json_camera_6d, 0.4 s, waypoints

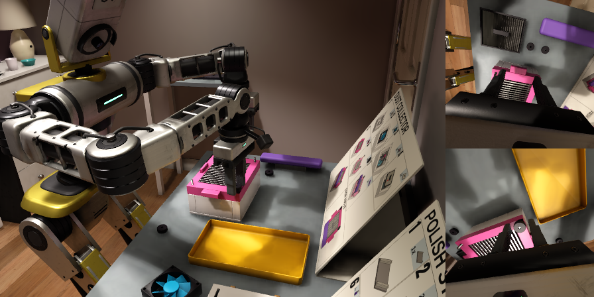R 31 85 879, 5 90 43, -49 40 -78, 37. L 42 -34 1033, 6 90 43, 93 10 -34, 58. Base. Camera 1351, -6 -90 -43
{"right": {"position": [0.031, 0.085, 0.879], "rotation": [0.872, 0.167, -0.460, -0.486, 0.397, -0.778], "gripper": 0.037}, "left": {"position": [0.042, -0.034, 1.033], "rotation": [0.355, -0.417, 0.837, 0.933, 0.104, -0.344], "gripper": 0.058}, "base": [0.000, 0.000, 0.000]}

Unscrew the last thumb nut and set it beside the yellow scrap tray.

{"right": {"position": [0.031, 0.085, 0.879], "rotation": [0.526, 0.339, -0.780, -0.849, 0.267, -0.456], "gripper": 0.037}, "left": {"position": [0.041, -0.034, 1.033], "rotation": [0.355, -0.417, 0.837, 0.933, 0.104, -0.344], "gripper": 0.058}, "base": [0.000, 0.000, 0.000]}
